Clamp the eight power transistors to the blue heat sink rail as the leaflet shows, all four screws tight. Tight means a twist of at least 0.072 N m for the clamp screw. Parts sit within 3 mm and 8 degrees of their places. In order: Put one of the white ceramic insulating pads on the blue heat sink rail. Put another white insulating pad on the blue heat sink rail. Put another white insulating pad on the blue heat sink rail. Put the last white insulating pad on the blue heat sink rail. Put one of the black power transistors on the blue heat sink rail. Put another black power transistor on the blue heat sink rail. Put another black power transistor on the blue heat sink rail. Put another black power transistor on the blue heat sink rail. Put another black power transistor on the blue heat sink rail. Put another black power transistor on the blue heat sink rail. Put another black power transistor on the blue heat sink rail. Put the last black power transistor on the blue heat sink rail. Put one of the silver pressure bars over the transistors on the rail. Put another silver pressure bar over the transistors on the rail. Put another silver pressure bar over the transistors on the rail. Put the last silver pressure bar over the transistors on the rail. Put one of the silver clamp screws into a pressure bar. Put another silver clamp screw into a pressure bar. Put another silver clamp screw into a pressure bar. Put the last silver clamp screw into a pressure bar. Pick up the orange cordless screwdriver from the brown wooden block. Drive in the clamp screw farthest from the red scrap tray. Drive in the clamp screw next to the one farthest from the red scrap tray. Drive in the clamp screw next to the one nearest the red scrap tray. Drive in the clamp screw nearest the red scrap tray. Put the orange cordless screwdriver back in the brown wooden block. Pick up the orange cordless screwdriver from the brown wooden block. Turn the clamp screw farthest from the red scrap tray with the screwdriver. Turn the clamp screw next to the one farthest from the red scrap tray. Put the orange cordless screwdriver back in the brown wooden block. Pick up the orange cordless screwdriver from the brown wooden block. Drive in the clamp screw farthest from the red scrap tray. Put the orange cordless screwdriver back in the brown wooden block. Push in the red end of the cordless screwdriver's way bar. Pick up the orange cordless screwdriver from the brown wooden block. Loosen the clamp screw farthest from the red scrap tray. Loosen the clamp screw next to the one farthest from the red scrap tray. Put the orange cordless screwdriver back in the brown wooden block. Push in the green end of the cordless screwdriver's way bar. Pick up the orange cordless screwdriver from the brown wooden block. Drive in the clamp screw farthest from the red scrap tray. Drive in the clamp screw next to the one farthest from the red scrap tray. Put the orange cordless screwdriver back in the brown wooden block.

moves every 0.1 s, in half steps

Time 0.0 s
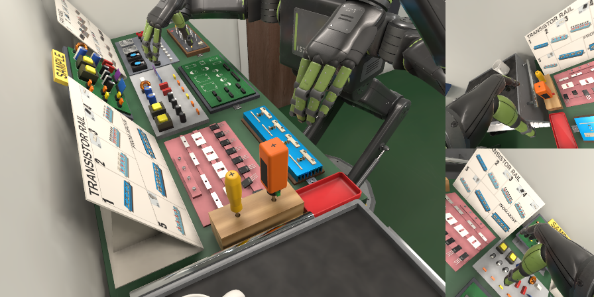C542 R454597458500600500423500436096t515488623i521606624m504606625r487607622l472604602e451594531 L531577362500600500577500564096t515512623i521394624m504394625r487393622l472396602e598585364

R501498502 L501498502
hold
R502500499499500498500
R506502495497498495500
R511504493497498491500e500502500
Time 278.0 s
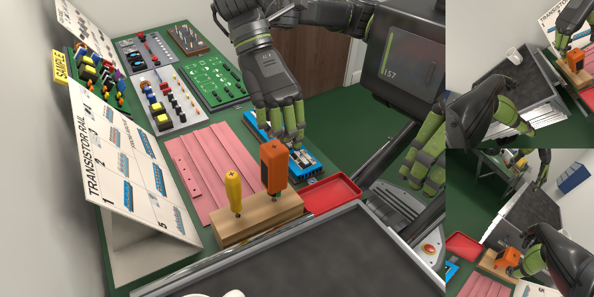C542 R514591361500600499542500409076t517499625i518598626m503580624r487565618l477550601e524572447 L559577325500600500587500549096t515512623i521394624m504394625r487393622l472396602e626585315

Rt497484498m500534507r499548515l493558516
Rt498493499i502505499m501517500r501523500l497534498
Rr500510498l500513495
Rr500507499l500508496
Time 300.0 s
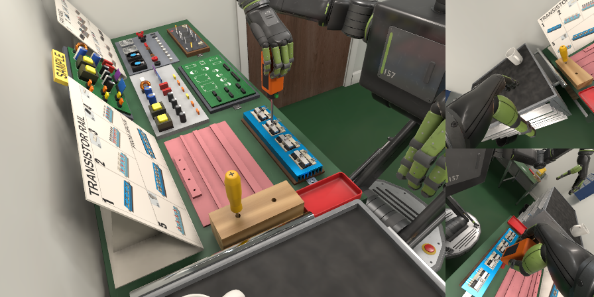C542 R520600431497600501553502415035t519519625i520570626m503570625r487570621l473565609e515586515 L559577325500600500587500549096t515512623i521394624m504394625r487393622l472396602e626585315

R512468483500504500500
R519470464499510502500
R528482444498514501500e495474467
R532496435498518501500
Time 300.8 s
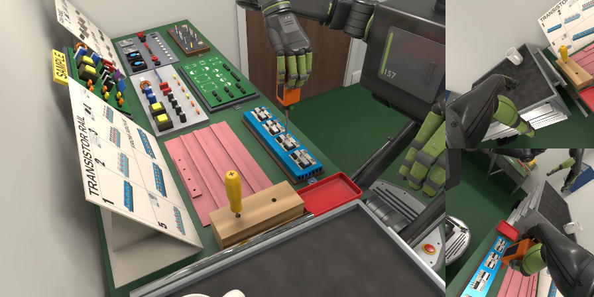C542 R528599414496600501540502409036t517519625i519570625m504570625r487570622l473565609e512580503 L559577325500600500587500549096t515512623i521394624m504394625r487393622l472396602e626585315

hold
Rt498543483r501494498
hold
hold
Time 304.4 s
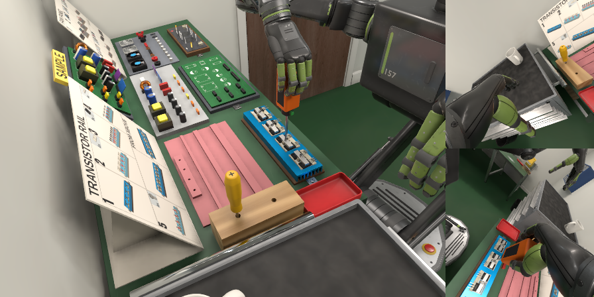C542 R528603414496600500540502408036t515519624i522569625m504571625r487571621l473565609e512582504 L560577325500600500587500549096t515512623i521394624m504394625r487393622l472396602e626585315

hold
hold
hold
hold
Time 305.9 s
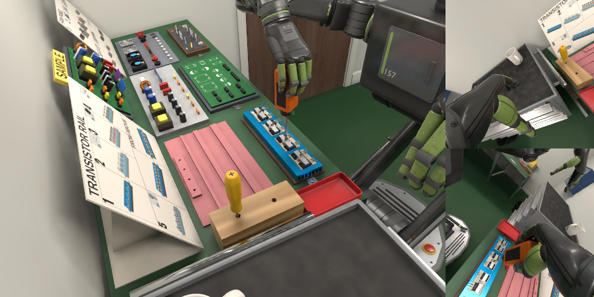C542 R528603414496600499544501410036t505517624i521565625m504571625r487574621l473565609e512583503 L559577325500600500587500549096t515512623i521394624m504394625r487393622l472396602e626585315

R501500504502476501500t525538489i499492498m499487496r500496499
R501500504501470498500t520529494i499495499m499490497
R505500506500468500500t515523496i499495499m500491498e496504484
R505500506500468500500t511519497i499495499m500492498
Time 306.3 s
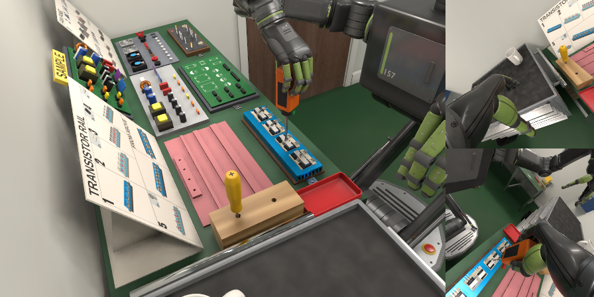C542 R527603414496600499566502425037t516518625i521569625m504571626r487572621l473565609e511584499 L559577325500600500587500549096t515512623i521394624m504394625r487393622l472396602e626585315

R505500506500470500500t507516497i499495499m500493498
R503500503500482500500t504514498r500499500
Rt502512498i500494499m500495499
R499500502t500511499r500500501
Rt499510499i500494499r501501501
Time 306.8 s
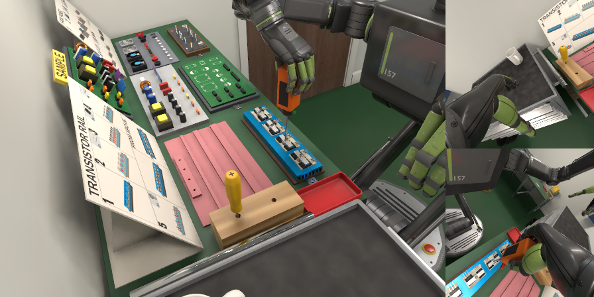C542 R528603414497600498574501433038t519518625i520571626m503571626r487571621l473565609e510585497 L559577325500600500587500549096t515512623i521394624m504394625r487393622l472396602e626585315

Rt499514498i500493499m501494499r501500500
R501500502t499527493i500486496m501491497r500497500
Rt501541485i500479493m501487495r500495499
R501496502t502544482i500477492m501486494
R499492502r501495499
R499482502t501543483i499476492m500485495
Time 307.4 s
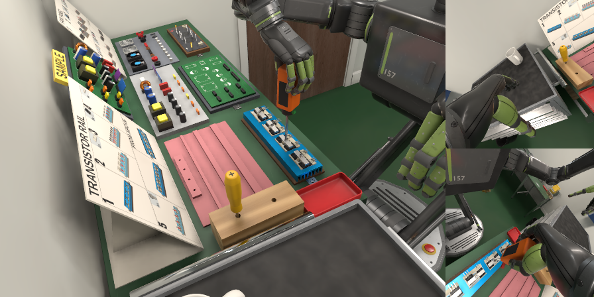C542 R527603414497600499574502433036t518520625i521570626m504571626r488571622l473565609e510585497 L559577325500600500587500549096t515512623i521394624m504394625r487393622l472396602e626585315

R502472501
R507468490499508502500
R511472476500518500500
R515480465500526500500
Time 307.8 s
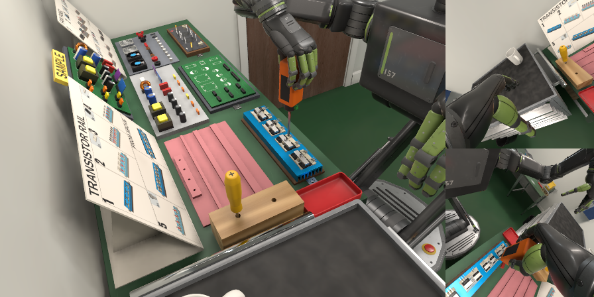C542 R529597411497600499567502426035t518520625i520570625m503570626r488570622l473565609e511582494 L559577325500600500587500549096t515512623i521394624m504394625r487393622l472396602e626585315

R519490458498530499500e505476485
R521496458498534499500t500543483r500494499
R521500458498534499500
R519508466498528499500
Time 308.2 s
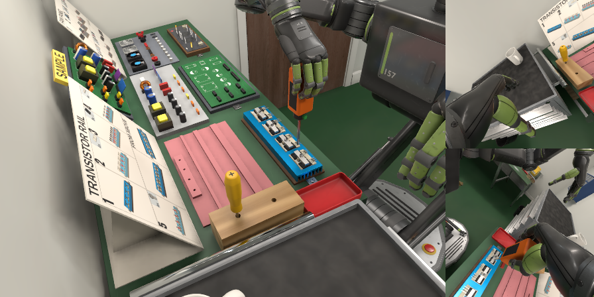C542 R533598401497600499547501412035t518520625i520570625m503570626r487570622l473565609e512577490 L559577325500600500587500549096t515512623i521394624m504394625r487393622l472396602e626585315

R516514474498522501500t499543483
R510510486498512501500
hold
hold
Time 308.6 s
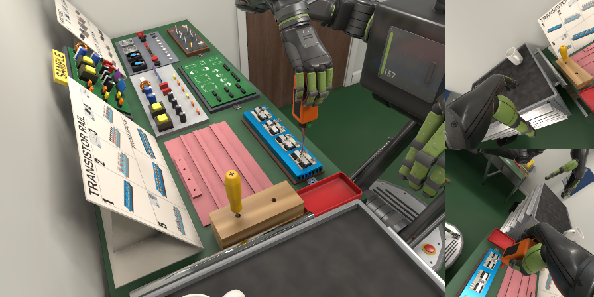C542 R534600398496600499540500408035t517520625i520570625m503570626r487570622l473565609e512577489 L559577325500600500587500549096t515512623i521394624m504394625r487393622l472396602e626585315

Rt498543483r501493498
hold
hold
R501496504
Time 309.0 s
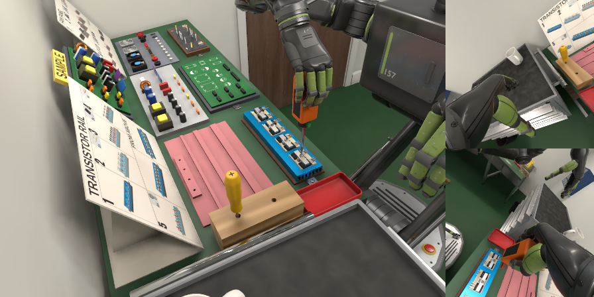C542 R534600398496600499540500408036t516520625i520570625m503571626r487571622l473565609e512577489 L559577325500600500587500549096t515512623i521394624m504394625r487393622l472396602e626585315

hold
hold
hold
R500500500
R500504500
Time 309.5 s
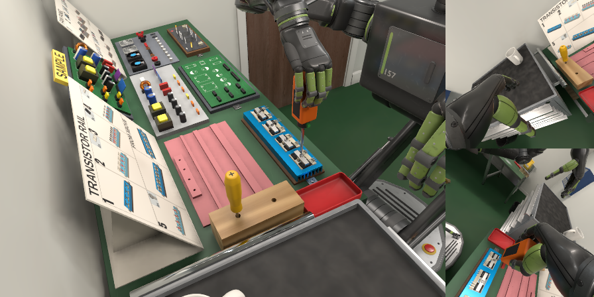C542 R534600398496600499540500408036t516520625i520570625m503571626r487571622l473565609e512577489 L559577325500600500587500549096t515512623i521394624m504394625r487393622l472396602e626585315

R502506501
R502506501t498542483m502484494
R501508502
R501510504
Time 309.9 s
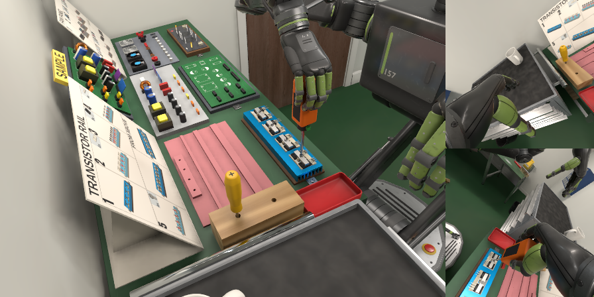C542 R534602398496600498540500408036t515519625i520570625m504571626r487571622l473565609e511578489 L559577325500600500587500549096t515512623i521394624m504394625r487393622l472396602e626585315

R501510504
Rt500543483i500478493m500485495r501493498
R499510502
R501512502
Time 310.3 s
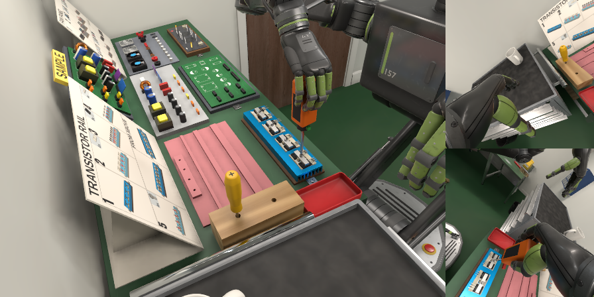C542 R534602398496600498540499408036t512519624i521568625m504571626r488572622l473565609e511578490 L559577325500600500587500549096t515512623i521394624m504394625r487393622l472396602e626585315

R501512504
R501512504
Rt504544483i499480493
hold
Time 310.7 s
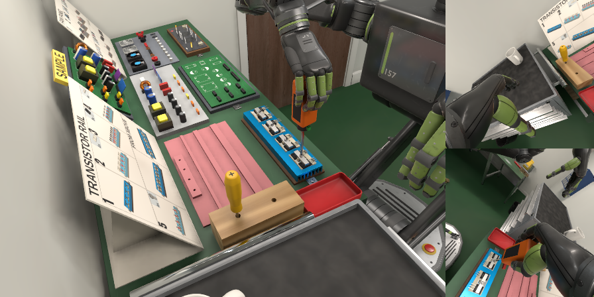C542 R535602398496600498540499408036t512519624i521568625m504571626r488572622l473565609e511578490 L559577325500600500587500549096t515512623i521394624m504394625r487393622l472396602e626585315

hold
hold
Rt505544483r501493498
hold
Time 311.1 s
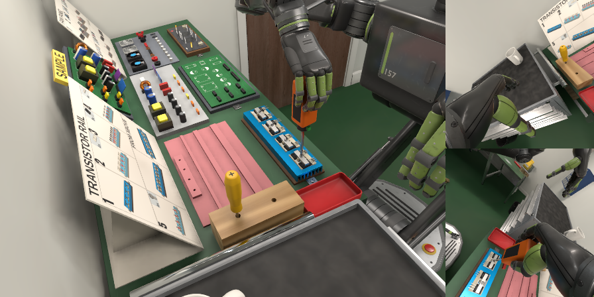C542 R535602398496600498540500408036t513519624i521569625m504571626r488572622l473565609e511578490 L559577325500600500587500549096t515512623i521394624m504394625r487393622l472396602e626585315

hold
R499512504
hold
hold
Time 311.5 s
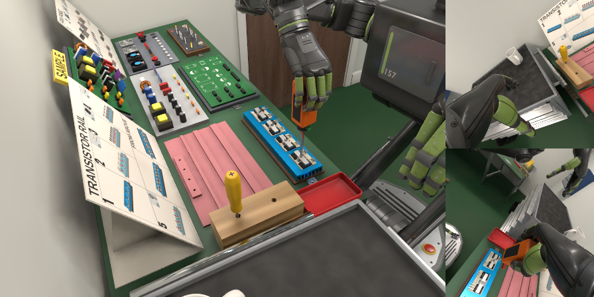C542 R534603398496600498540500408036t513519624i521569625m504571626r488572621l473565609e511578490 L559577325500600500587500549096t515512623i521394624m504394625r487393622l472396602e626585315

R501512502t505544483
hold
R501512502
hold
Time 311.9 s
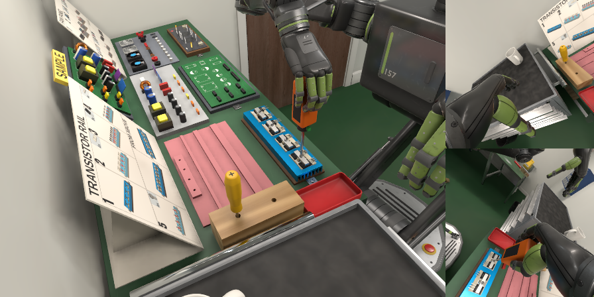C542 R535603398496600498540500408036t514519624i521569625m504571626r488572621l473565609e511578489 L559577325500600500587500549096t515512623i521394624m504394625r487393622l472396602e626585315

hold
hold
hold
Rt505544483m501485494
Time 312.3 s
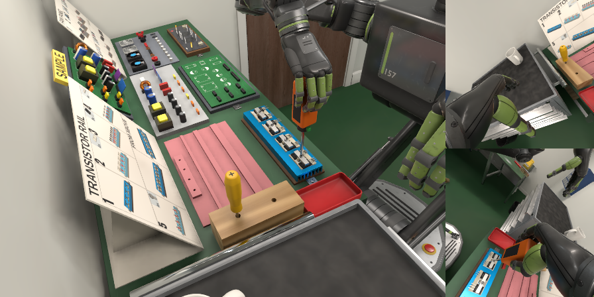C542 R535603398496600498540500408036t514519624i521569625m504570626r488572621l473565609e511578489 L559577325500600500587500549096t515512623i521394624m504394625r487393622l472396602e626585315

hold
hold
hold
hold
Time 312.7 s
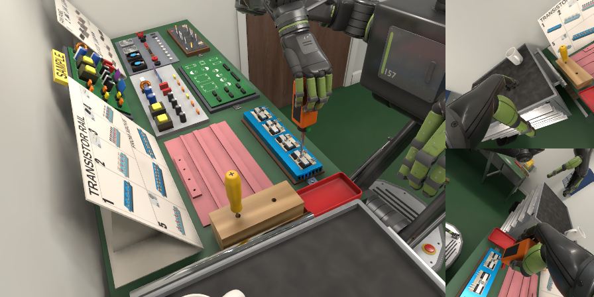C542 R534603398496600498540500408036t515519624i522569625m504570625r488571621l473565609e511579489 L559577325500600500587500549096t515512623i521394624m504394625r487393622l472396602e626585315

hold
hold
hold
hold
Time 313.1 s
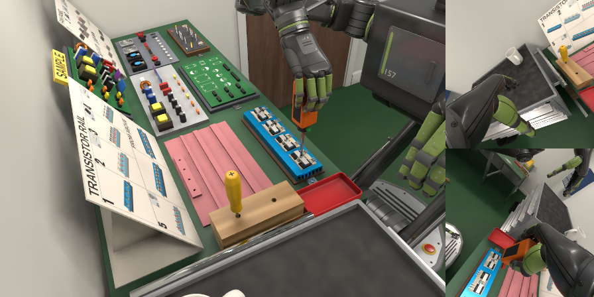C542 R534603398496600498540500408036t515519624i522569625m504570625r488571621l473565609e511579489 L559577325500600500587500549096t515512623i521394624m504394625r487393622l472396602e626585315

hold
hold
Rt509544483i498480494r500493498
Rt514545483i498483495r500493498
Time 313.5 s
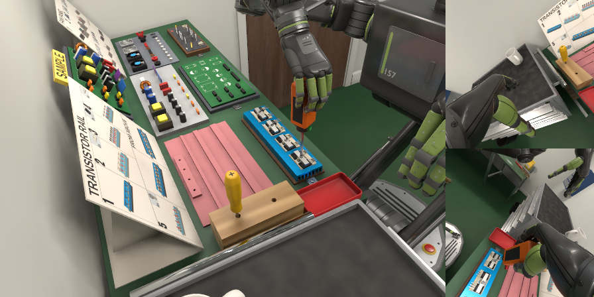C542 R535603398496600498542500409035t504517623i521564624m506570625r488574621l473565609e511579489 L559577325500600500587500549096t515512623i521394624m504394625r487393622l472396602e626585315

Rt519546483i498486496m499485495
Rt521547483
Rt522547482
hold
Rt524547482r499495499
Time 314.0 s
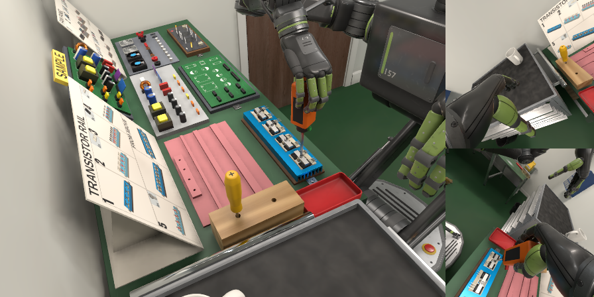C542 R535603398497600498543499409036t505517623i521565625m505571625r488574621l473565609e511579489 L559577325500600500587500549096t515512623i521394624m504394625r487393622l472396602e626585315

R499504502502496501500t525540487i499491497m499487496r499496499
R499498502502482501500t522531492i499495499m498489497e499502489
R501496502502474501500t518525495i499496499m498491498
R503498503500470500500t514520497i499497500m499492498r500497500
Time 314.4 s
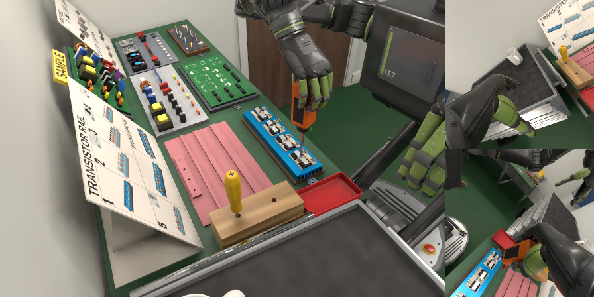C542 R534603398497600498560500420038t514518624i521569625m504571626r487573621l473565609e510581486 L559577325500600500587500549096t515512623i521394624m504394625r487393622l472396602e626585315

R505498504500470500500t511517497i499497499
R503498505500470500500t507514498m500493498
R501498504500480500500t505512499m500494499
R499498504500492500500t502511499
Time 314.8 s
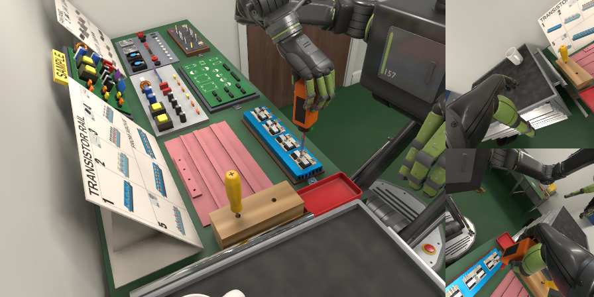C542 R535603398498600498572500431038t518518625i520571625m504571626r487571621l473565609e510583483 L559577324500600500587500549096t515512623i521394624m504394625r487393622l472396602e626585315

Ri500494499
Rt500510498
R501498502t499511498
Rt500523495i500489498m500492498r501499500
Rt501537489i500481495m500488496r501497500
R501494502t503545483i500477493m501486495r501496499
R501490502i499476492m501485494r500495499
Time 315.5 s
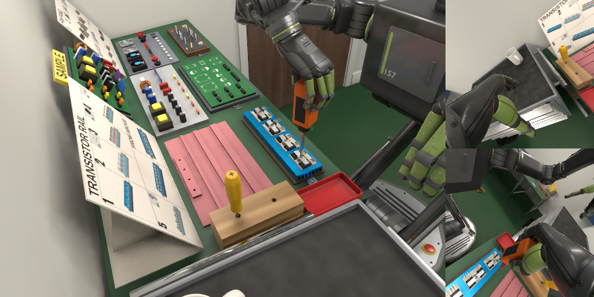C542 R535603398498600498572500431036t518520625i521570626m504571626r488571621l473565609e510583482 L559577325500600500587500549096t515512623i521394624m504394625r487393622l472396602e626585315

R501482502t502543482l500499500
R501470504e504482499
R494462519498506501500m501484494e505478518
R484468545499512502500e502488542
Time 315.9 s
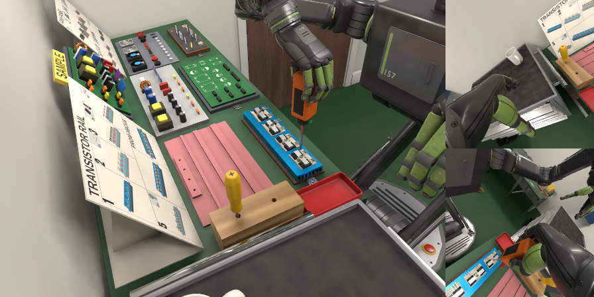C542 R533598401497600497570500429035t518520624i520571626m503570626r487570621l472564609e511580484 L560577324500600500587500549096t515512623i521394624m504394625r487393622l472396602e626585315

R468480570500520500500e501500571
R457488587500530500500e505506593
R456498597499536502500e513510608
R461502601498536501500e522514613
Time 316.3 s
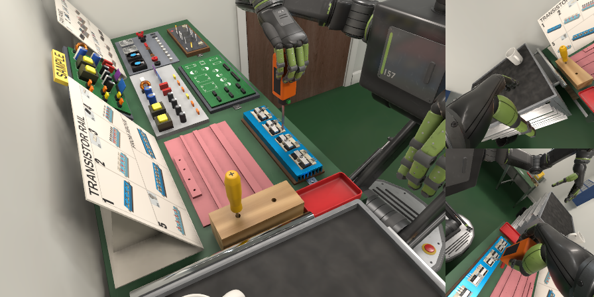C542 R524597420496600497552500415035t518520624i519571626m504570626r487570621l473564609e512581503 L559577325500600500587500549096t515512623i521394624m504394625r487393622l472396602e626585315

R472508586499530502500
R481514563500520500500
R488512534500510500500
R495502511
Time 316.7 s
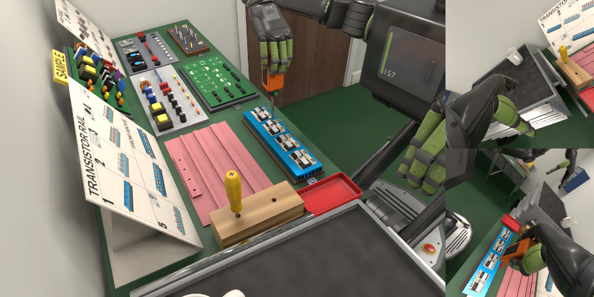C542 R520600431495600497540499409035t518520624i519571626m504570626r487570621l473564609e517585520 L559577325500600500587500549096t515512623i521394624m504394625r487393622l472396602e626585315

R502496501
R504496501502500501500
R504496501
hold
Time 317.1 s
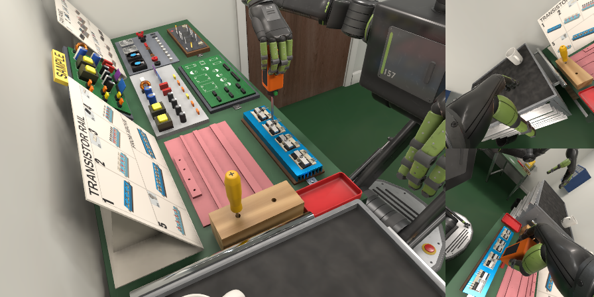C542 R520600431495600498540500408035t518520624i519571626m504570626r487570621l473564609e517585519 L559577325500600500587500549096t515512623i521394624m504394625r487393622l472396602e626585315

R502502501t500542483i501475492m501485495r501495499
R500510500
R500512500
R502508501
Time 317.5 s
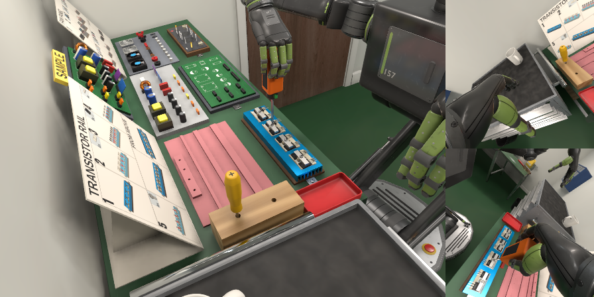C542 R520602431495600498540500409035t518520625i522571626m504571626r488571621l473564609e517586520 L559577325500600500587500549096t515512623i521394624m504394625r487393622l472396602e626585315

R502506501
R501512502
R501514502
hold
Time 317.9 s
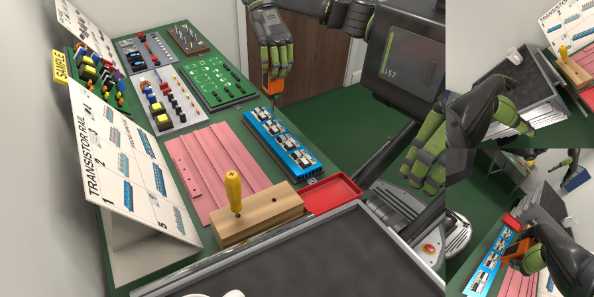C542 R521602431495600497540500408035t518520624i522570626m504571626r488571621l473564609e517586520 L560576325500600500587500549096t515512623i521394624m504394625r487393622l472396602e626585315

R499514502
hold
hold
hold
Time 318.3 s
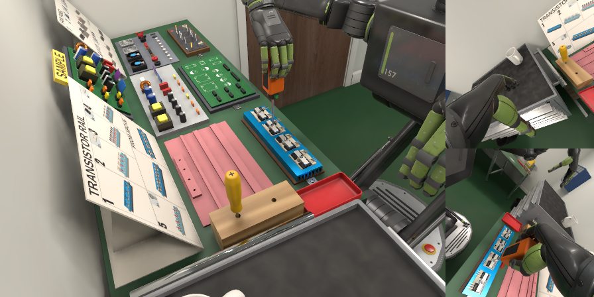C542 R521602431495600497540500408035t518520624i522570626m504571626r488571621l473564609e517586520 L560577325500600500587500549096t515512623i521394624m504394625r487393622l472396602e626585315

hold
hold
hold
hold
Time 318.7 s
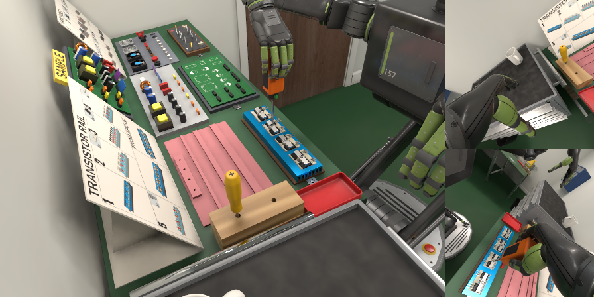C542 R521602431495600497540500408035t518520624i522570626m504571626r488571621l473564609e517586520 L560577325500600500587500549096t515512623i521394624m504394625r487393622l472396602e626585315

R499506504
R499498502
R499494502
R499488502
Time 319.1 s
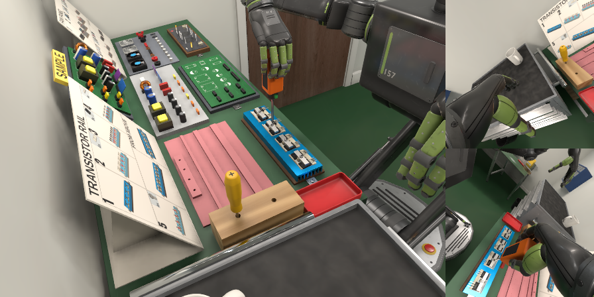C542 R520602431495600498540500409035t518520624i522570626m504571626r488571622l473564609e517586520 L559577325500600500587500549096t515512623i521394624m504394625r487393622l472396602e626585315

R502482501
R506480502
hold
hold
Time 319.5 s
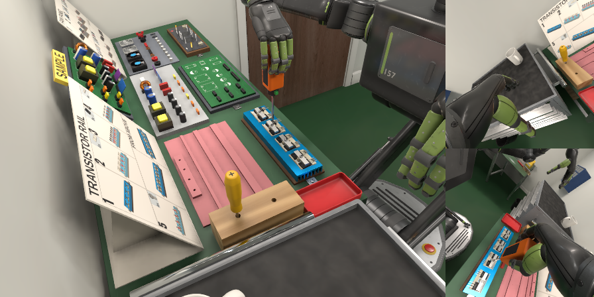C542 R520599431495600498540500408035t518520624i522570626m504571626r488571622l473564609e517585519 L559577325500600500587500549096t515512623i521394624m504394625r487393622l472396602e626585315

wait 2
Rt502543483
R502494501
hold
R502496499
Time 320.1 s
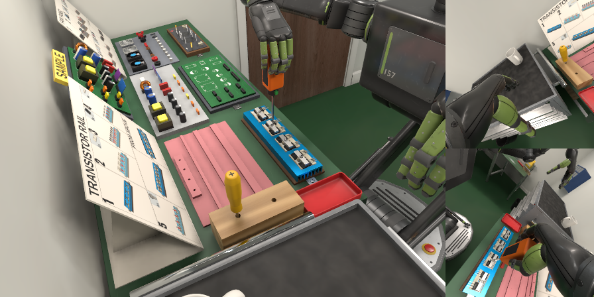C542 R520599431495600498540500409035t518520625i522570626m504571626r488571622l473564609e517585519 L559577325500600500587500549096t515512623i521394624m504394625r487393622l472396602e626585315

hold
hold
hold
R500502500
R497508497
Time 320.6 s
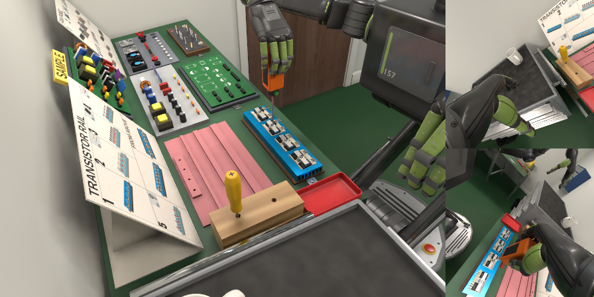C542 R520600431495600498540500409035t518520625i522570626m504571626r488571622l473564609e516585519 L559577325500600500587500549096t515512623i521394624m504394625r487393622l472396602e626585315

R497510497
R500508500
R502508501
R502508501
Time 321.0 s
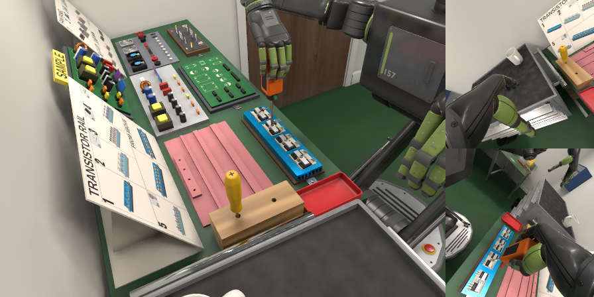C542 R520603430495600498540500409035t518520625i522570626m504571626r488571622l473564609e516587519 L559577325500600500587500549096t515512623i521394624m504394625r487393622l472396602e626585315

R502510501
R501516502
R501518502
hold
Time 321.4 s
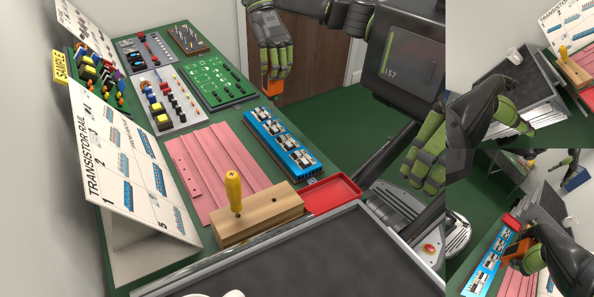C542 R520603430495600497540500409035t518520624i522570626m504571626r488571622l473564609e516587519 L560576325500600500587500549096t515512623i521394624m504394625r487393622l472396602e626585315

hold
hold
Rt515545483i498482494r500492498
Rt522547482i498486495
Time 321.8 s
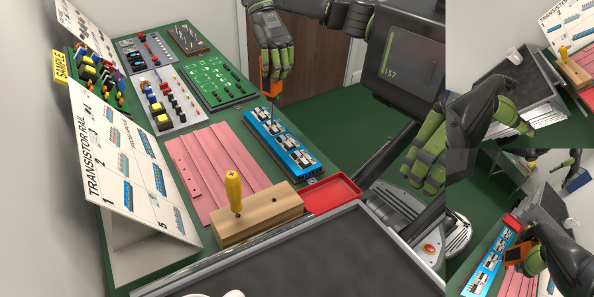C542 R521603430495600497542499409035t503518623i522564624m506571626r488575622l473564609e516587519 L560576325500600500587500549096t515512623i521394624m504394625r487393622l472396602e626585315

Rt524547482r500492498
hold
Rt524547481
hold
